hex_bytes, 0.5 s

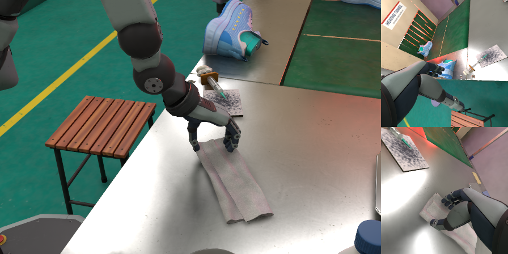R 18 520 668, 0 100 1, 98 0 19, 48, tips 13 10 104, 17 69 106, 4 70 105, -11 70 102. L -107 307 940, 0 100 0, -90 0 -43, 81, tips 13 10 103, 18 -89 104, 3 -89 105, -11 -90 102. Camera 543, -3 58 81, 100 5 0

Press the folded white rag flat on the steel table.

7E37CA6E18008008002E97FE7778007F688F8008008828007FF88B8007FC8057FE800800800000800800800800800800800800800800800800
